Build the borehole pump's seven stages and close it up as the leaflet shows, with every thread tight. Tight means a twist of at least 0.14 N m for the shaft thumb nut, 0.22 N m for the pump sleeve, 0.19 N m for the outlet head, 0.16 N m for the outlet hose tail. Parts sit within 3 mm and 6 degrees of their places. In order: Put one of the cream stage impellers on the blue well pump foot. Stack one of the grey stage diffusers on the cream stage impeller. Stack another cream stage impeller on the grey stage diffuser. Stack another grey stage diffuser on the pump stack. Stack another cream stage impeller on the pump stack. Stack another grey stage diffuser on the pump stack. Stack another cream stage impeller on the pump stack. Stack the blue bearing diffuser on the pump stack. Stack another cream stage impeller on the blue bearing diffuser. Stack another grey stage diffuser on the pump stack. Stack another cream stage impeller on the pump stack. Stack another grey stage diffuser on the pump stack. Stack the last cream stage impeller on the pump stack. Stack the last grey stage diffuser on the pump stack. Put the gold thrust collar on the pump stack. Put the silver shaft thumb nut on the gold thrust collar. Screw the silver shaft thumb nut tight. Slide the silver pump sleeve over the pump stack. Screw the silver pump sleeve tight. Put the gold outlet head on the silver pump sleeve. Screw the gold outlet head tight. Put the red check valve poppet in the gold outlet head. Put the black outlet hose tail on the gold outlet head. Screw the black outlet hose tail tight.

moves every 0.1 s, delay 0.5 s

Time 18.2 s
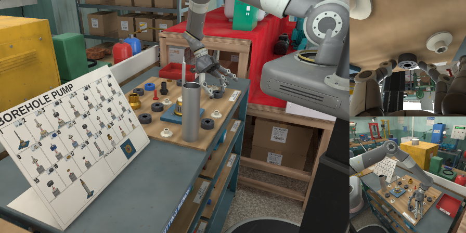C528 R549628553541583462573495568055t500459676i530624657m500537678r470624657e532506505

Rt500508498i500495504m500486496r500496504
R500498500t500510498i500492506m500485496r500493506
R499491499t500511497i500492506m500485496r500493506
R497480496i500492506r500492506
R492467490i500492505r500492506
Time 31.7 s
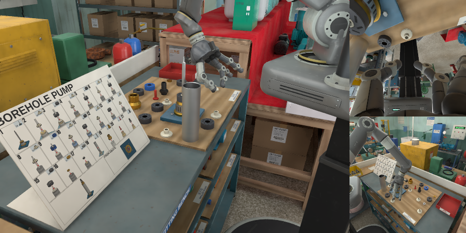C528 R541602504542582462573493568031t500472676i530624657m500526678r470624657e534472465

R500507500
hold
hold
hold
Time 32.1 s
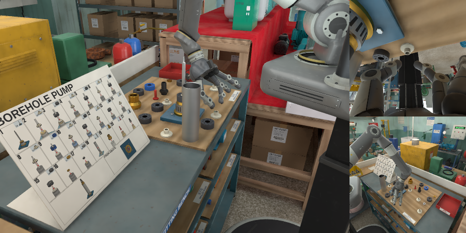C528 R541617504542582463573493568031t500472676i530624657m500526678r470624657e526484470

hold
R501503499
R502506498
R502510498
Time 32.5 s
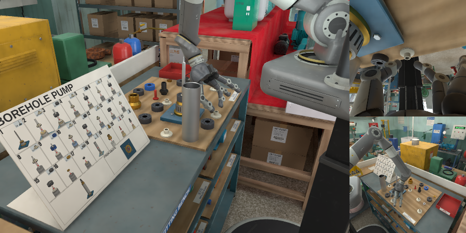C528 R541622504542583463573493568031t500472676i530624657m500526678r470625657e525486471

R501512499
R501510499
R500506500
hold
hold
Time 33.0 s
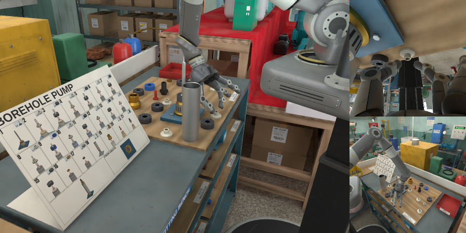C528 R541623503542583463573493568031t500472676i530624657m500526678r470625657e524487471

hold
hold
hold
R500500501
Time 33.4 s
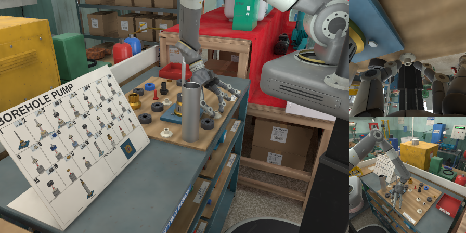C528 R542627503542583463573493568031t500472676i530624657m500526678r470624657e523490472

R499500502
hold
Rt500504500m500496500
Rt500505500m500495500
Rm500495500
Rt500505500m500495500
Rt500505500m500495500
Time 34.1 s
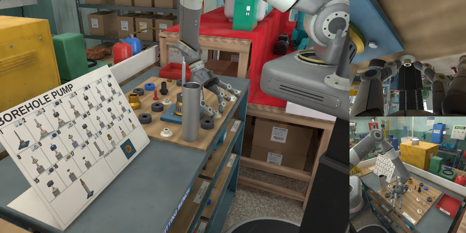C528 R541627503542583463573493568031t500472676i530624657m500526678r470625657e523490472

Rt500505500m500500501
Rt500501500m500498499
Rt500503499i500498502m500493498r500498502
Rt500504498i500495505m500491497r500495504
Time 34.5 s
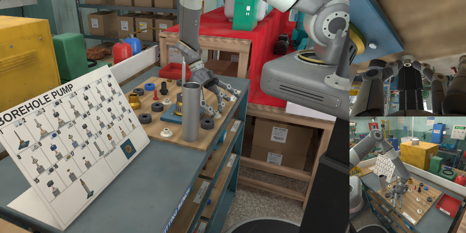C528 R541627503542583463573493568024t500475676i530624657m500523678r470625657e523490472

Ri500493506r500493506
Ri500492506r500493506
R500499500i500494505m500492497r500493505
R500491500t500505498i500492506m500491496r500492506
R500479500t500506498i500492505m500490496r500492505
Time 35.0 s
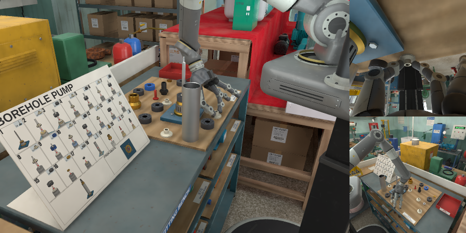C528 R541627503542583463573493568019t500479676i530624657m500520678r470624657e523490472

R500463500t500505498i500495504m500494498r500492505
R500451499500499500500t500504499i500495503m500496499r500492505e518466484
R500446499t500503499i500497502m500497500r500494504e522465483
R498445499t500503499i500499500m500496499e524466486
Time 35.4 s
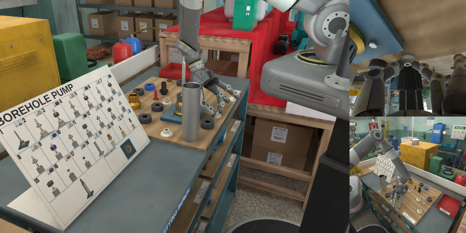C528 R541627503542583463573493568017t500479676i530616664m500519678r470617663e523490472

R493446499t500504499i500499501m500494498r500497502e524470488
R487447500i500496502m500493498r500496502e523475489
R479450500499498499500t500505498m500492497r500496502e518482491
R471453500499496499500t500505498m500492497r500496502
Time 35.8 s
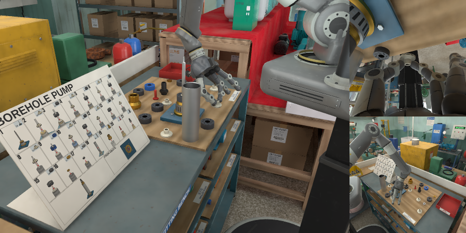C528 R541612503541584464573493568014t500480675i530608670m500517677r470606670e529479467

R464457500499495499500t500505499i500496502r500496502
R461461499499495499500t500500503i500523484m500503504r500526482
R460466499499495499500m500504504
R461471499499496499500t500501502m500501503
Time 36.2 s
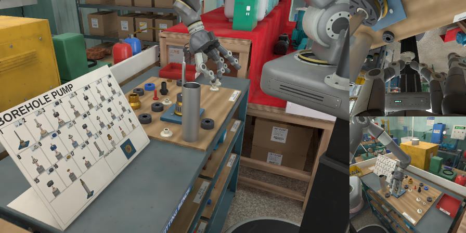C528 R538588503541584464573493568008t500482675i530605672m500513676r470601673e540464461

R467483499499497499500t500504500m500497501r500507494
R476496500499498500500t500506500m500496500
R486506500499499500500t500502499m500497499
R494510500t500505498i500498502m500492497r500497503
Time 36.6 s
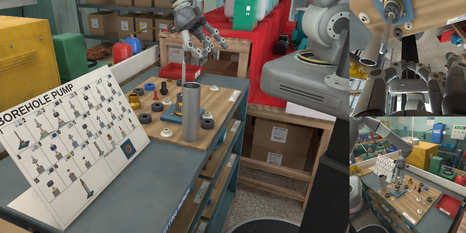C528 R524568503544584467568493573000t500486674i530606671m500508675r470604672e545460458

R499507500t500508497i500493506m500487495r500493506
R500502500t500508497i500492506m500487495r500493506
Rt500508497i500492506r500492506
Ri500492506r500492506
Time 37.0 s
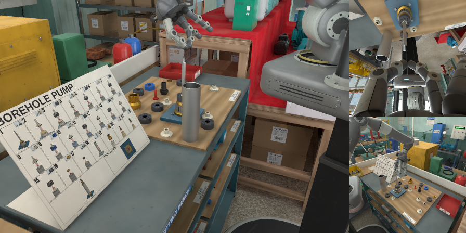C528 R510560503546583469564493576000t500488676i530624657m500509678r470624657e541463459

R501501502i500492505r500492506
R504503509i500492505r500492505
R509506518i500494504r500493504
R517511531t500505498i500502499m500492496r500501499
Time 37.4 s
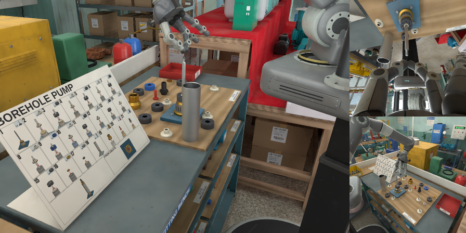C528 R508563503546583469564493576000t500489676i530618662m500507678r470619662e539465460

R524515541t500500499i500511492m500499498r500512492
R526517546t500494500i500515489m500507500r500517488
R526519546t500497500i500514489m500504500r500513489
R525522545t500493500m500508500
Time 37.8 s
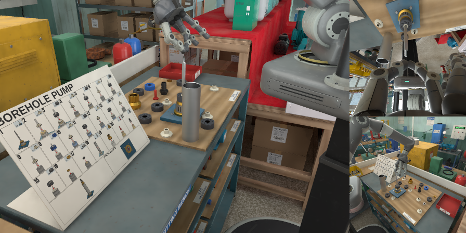C528 R509564504546583469564493576000t500489676i530608669m500507678r470610669e539466461

R524524543t500496500m500504500r500503497
R524528542t500494500m500506500r500503497e493522527
R523531541r500503497
R522533539t500495500m500505500r500503497
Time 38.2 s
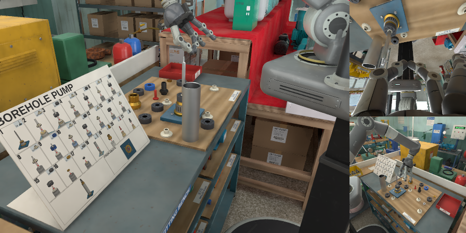C528 R517569518546583468564493576000t500488676i530614666m500509678r470615665e537470470

R521535538t500496500m500504500r500503497
R521537536t500495500m500504500r500503497
R521538535t500496500m500504500
R519539534t500495500m500504500r500506494
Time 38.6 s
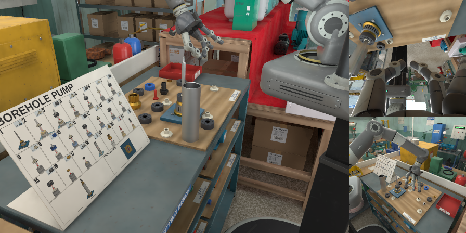C528 R529581541546583468564494576012t500482676i530624657m500516678r470621661e534479483

R517540533t500496500m500504500
R515538527
R511535520
R505526511
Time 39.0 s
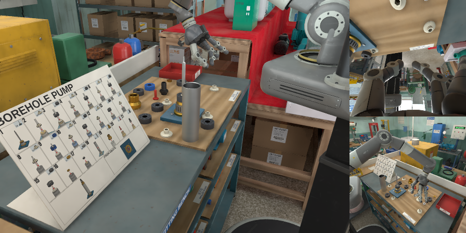C528 R539596557546583468564494576022t500477676i530624657m500522678r470618663e534492498

R501516504
R499507501
hold
hold
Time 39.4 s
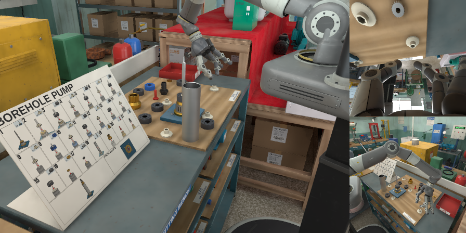C528 R547614571546582468564494576031t500472676i530624657m500526678r470619662e537507511

hold
hold
R500506499
R500512499
